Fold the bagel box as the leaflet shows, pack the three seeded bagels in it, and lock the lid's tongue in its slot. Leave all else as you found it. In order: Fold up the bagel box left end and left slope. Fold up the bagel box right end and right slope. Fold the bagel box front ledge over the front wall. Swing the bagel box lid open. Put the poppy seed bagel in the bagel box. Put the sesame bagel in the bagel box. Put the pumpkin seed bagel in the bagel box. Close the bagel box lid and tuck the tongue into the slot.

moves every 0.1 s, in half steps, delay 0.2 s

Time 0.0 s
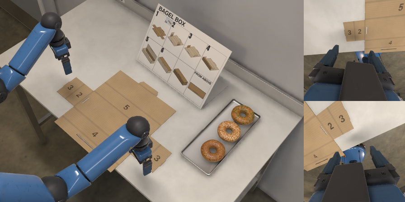C554 R491803405500600500553500415094e430751354 L410787508500600500553500415094e363754448

hold
B502500502
B506500507
B512500514
B518500521
B522500527
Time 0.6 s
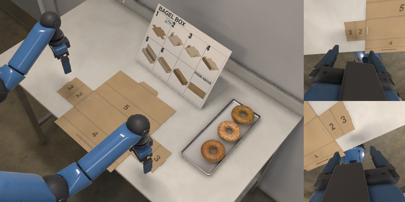C554 R492802408500600500554500416094e431751355 L408787509500600500554500416094e364754449

B526500531
B529501534
B531501536
B530501537
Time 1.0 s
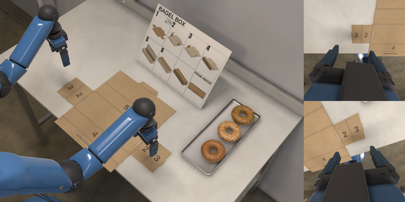C554 R496803426500600500561500421094e439751367 L405787520500600500561500421094e364754454

B529500536
B528500533
B525500529
B520501524
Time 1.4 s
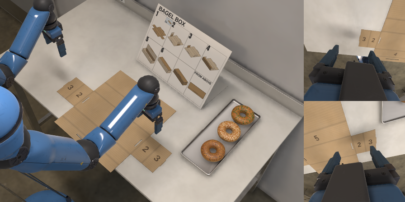C554 R499803449500600500570500428094e449751384 L397787533500600500570500428094e365754463

B515500518
B510500512
hold
hold
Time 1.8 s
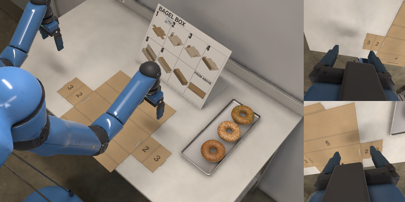C554 R500803464500600500574500433094e455751397 L393788540500600500574500433094e365754469

hold
L499498497
hold
hold
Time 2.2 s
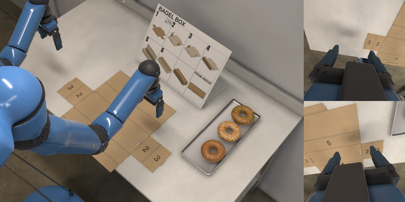C554 R499802464500600500575500433094e456751398 L392787540500600500575500433094e365754470

hold
hold
hold
R483514493 L506524485498500499495
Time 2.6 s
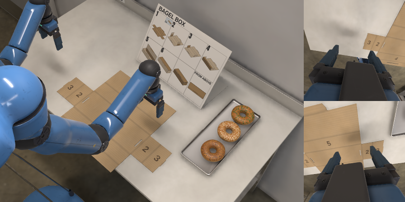C554 R500803465500600500575500433094e456751398 L392787540500600500575500433094e365754469

R465532488 L514552473498500499490
R459538487 L518562466499500497500
R461536488 L520560467499500497487
R462534487 L520560467497500496500
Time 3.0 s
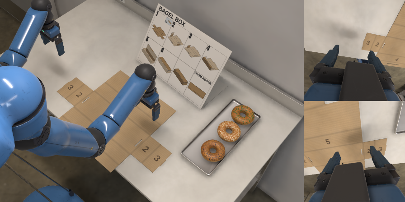C554 R495807463500600500574500433094e453753396 L394795536501600499574499433085e364755466

R461536488 L518558466497500496495
R462538487 L518558466
R462538487 L520558467498500499495
R463536489 L519556469497502496500
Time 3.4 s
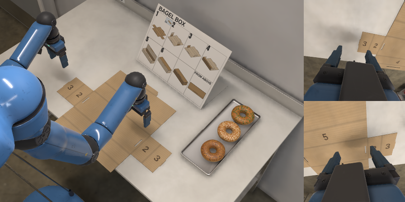C554 R486816460500600500574500433094e448756391 L399808529503600498575496433074e363758460

R461536488 L519554469497502496495
R461536488 L519556469
R465538486500502500500 L518554471499500497500
R478534491 L511542479
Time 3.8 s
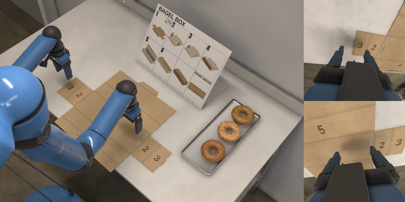C554 R478824458500600500574500433094e444758386 L403821522504600496574494433064e362759455

R493532496 L505528491
R499532502 L504520497
R499530502 L504520497
R500516500 L504522497
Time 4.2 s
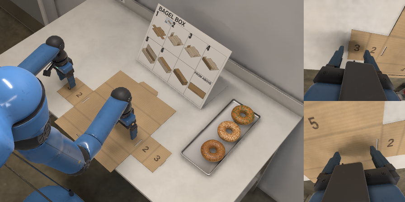C554 R474832456500600500574500433094e441759384 L405830518505600495574493433064e362760453

R500504500 L502522496
L501512498
hold
hold
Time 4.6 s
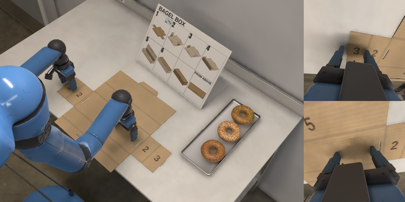C554 R474835456500600500574500433094e442759385 L406835518505600495574493433064e363760453

hold
R500504500 L500504500
R501510498 L500508500
hold
hold
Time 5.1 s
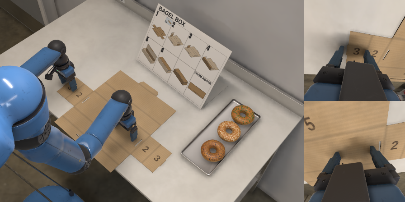C554 R474836456500600500574500433094e442759385 L406835518505600495574493433064e363760454

hold
hold
L506500497
L509500491
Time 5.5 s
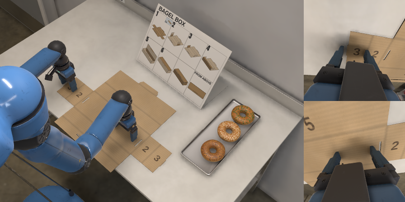C554 R474836456500600500574500433094e442759385 L406836518505600495574493433064e363759454

L509500491
L506502492
hold
hold
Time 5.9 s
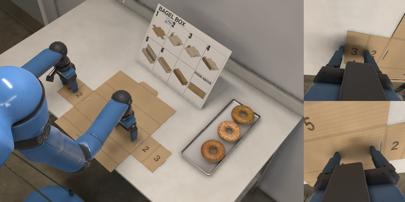C554 R474836456500600500574500433094e442759385 L407836517505600496574493433064e363760453

L504498497
L504494497
L503490499
R500506500 L503488499
L503486499
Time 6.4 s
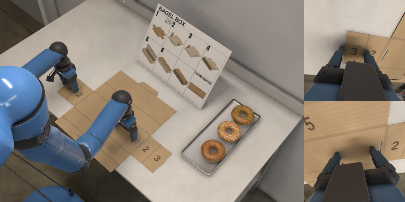C554 R474836456500600500574500433094e442759385 L408835516505600496574493433065e363760453

L505484498
L505484498
L506486497
L507484495
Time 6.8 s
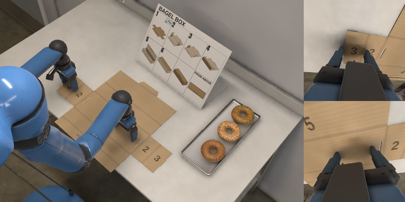C554 R474836456500600500574500433094e442759385 L408832516505600496574493433065e363760452

L507482495
hold
L504498497
hold
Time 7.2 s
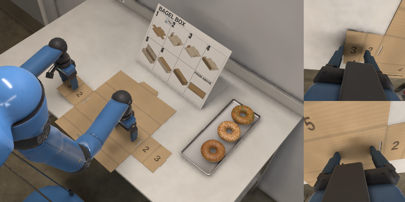C554 R474836456500600500574500433094e442759385 L408829516505600496574494433065e363760452

hold
L505488496
L507474495
L511468492
L514466491
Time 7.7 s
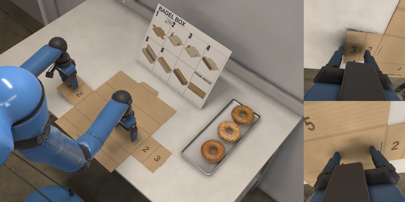C554 R474836456500600500574500433094e442759385 L409827515505600496574493433064e363760451

L516466488
L519468485
L521470482
L523472478
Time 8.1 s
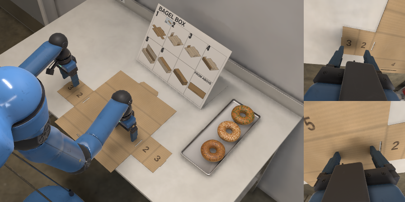C554 R474836456500600500574500433094e442759385 L412820513505600496574493433064e363760450

L526478477
L527482478
L527488478
L528494477
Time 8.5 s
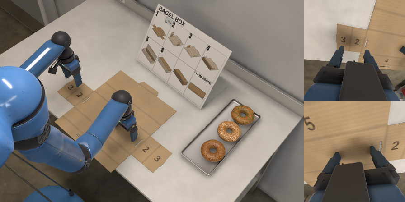C554 R474836456500600500574500433094e442759385 L416814508505600496574493433064e363760449

L526502477
L525508479
L524510481
L524510481
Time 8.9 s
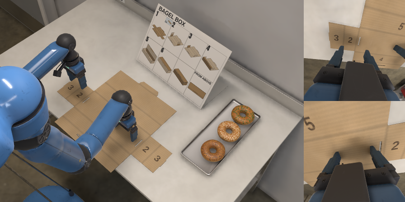C554 R474836456500600500574500433094e442759385 L422812503505600496574493433064e365760448

L524510481
L525508482
L526508480
L526508477
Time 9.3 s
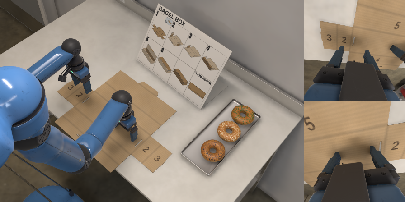C554 R474836456500600500574500433094e442759385 L428814499505600496574493433064e366760447

L523508478
L520508483
L512504490
hold
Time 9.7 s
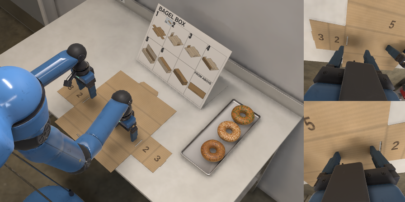C554 R474836456500600500574500433094e442759385 L433816494505600496574493433064e368760447

hold
hold
hold
L480510521
L458518541
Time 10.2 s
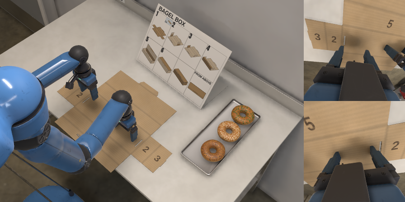C554 R474836456500600500574500433094e442759385 L435817492505600495574493433064e368760447

L451522546
L450522544
L450520544
L452520544
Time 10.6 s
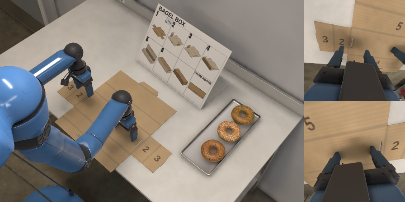C554 R474836456500600500574500433094e442759385 L427820499506600495574493433064e366760447

L452520544
L452520544
L459524535
L471530525
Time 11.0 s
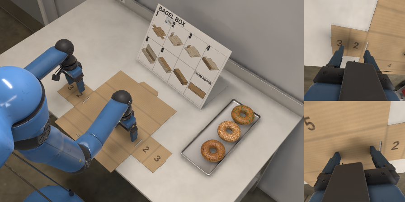C554 R474836456500600500574500433094e442759385 L416824509506600495574492433064e364760449

L477532522
L480530521
L486522513
L494514506
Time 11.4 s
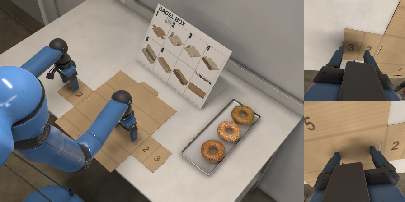C554 R474836456500600500574500433094e442759385 L408831516506600495574493433064e363760452

L501512503
L502512501
L500508500
hold
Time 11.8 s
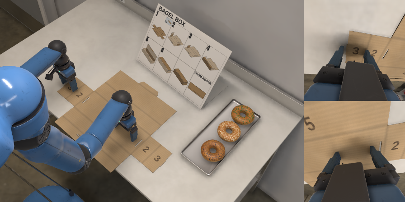C554 R474836456500600500574500433094e442759385 L407835518506600495574493433064e363760453

hold
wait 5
L504500497
L506500497
L507500495
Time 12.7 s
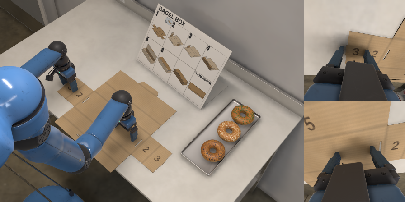C554 R474836456500600500574500433094e442759385 L406836517505600495574493433064e363759454

L506500497
L504498497
L501494498
L502492496
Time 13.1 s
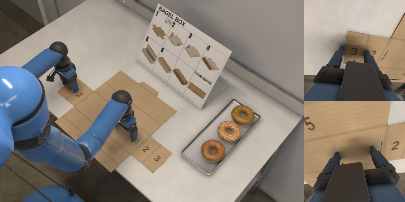C554 R474836456500600500574500433094e442759385 L408836516505600496574493433064e363760453

L504490497
L505486498
L504482500
L504480497
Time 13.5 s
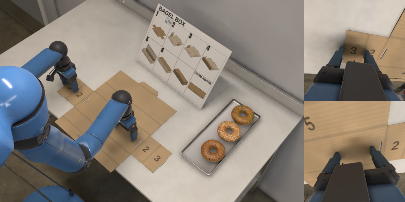C554 R474836456500600500574500433094e442759385 L408834516505600496574493433064e363760452

L504478497
L506478497
L507480495
L506482497
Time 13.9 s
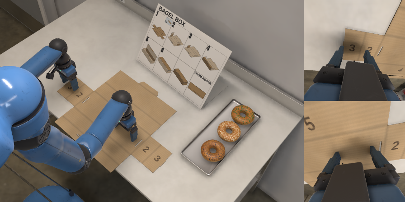C554 R474836456500600500574500433094e442759385 L409829515506600496574493433064e363760452

L505484496
L504490497
hold
hold
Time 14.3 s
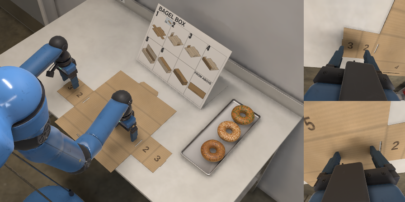C554 R474836456500600500574500433094e442759385 L410825514505600496574493433064e363760451

hold
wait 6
L490518510498500499506
L481536519496500498500
L484542517
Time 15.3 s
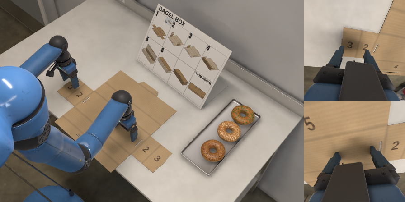C554 R474836456500600500574500433094e442759385 L410825514506600495574493433064e363760451

L494538508
L497528501
L501516498
L504508497
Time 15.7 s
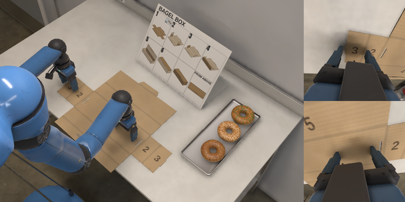C554 R474836456500600500574500433094e442759385 L407834517506600494574491433070e363759454

L505504496
L505500496
L507502495
hold
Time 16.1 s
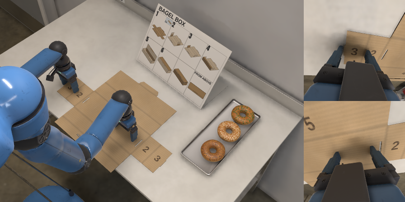C554 R474836456500600500574500433094e442759385 L408836516506600494574491433070e363759454

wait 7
L501500498
L503498499
L503494499499500497500
L503490499496500495500
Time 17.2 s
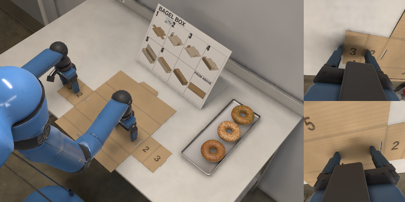C554 R474836456500600500574500433094e442759385 L408836516506600494574492433071e363760453

L501486498492500494500
L501484498491500491500
L503482499490500488500
L504478497489500487500
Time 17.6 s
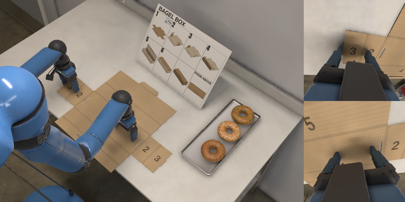C554 R474836456500600500574500433094e442759385 L408834516509599492573488433071e363760453

L506476497487500486500
L506476497487500486500
L506486497
hold
